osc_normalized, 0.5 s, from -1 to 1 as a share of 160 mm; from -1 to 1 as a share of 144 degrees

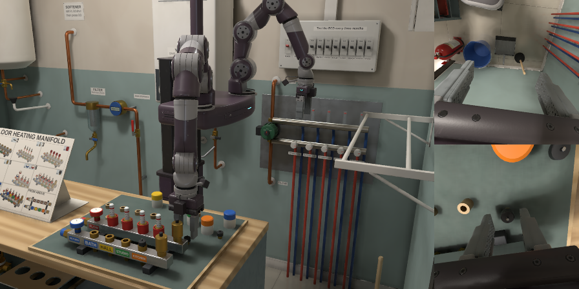R 226 -514 912, 0 0 -100, 100 7 0, 40. L 323 257 1153, 0 0 -100, 0 100 0, 94. Base. Camera 847 -1416 1505, -48 83 -28, 87 50 0

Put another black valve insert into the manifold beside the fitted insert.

[0.005, -0.004, -0.085, 0.001, 0.001, 0.000, 0.99, 0.000, 0.000, 0.000, 0.000, 0.000, 0.000, -1.00, 0.000, 0.000, 0.000]
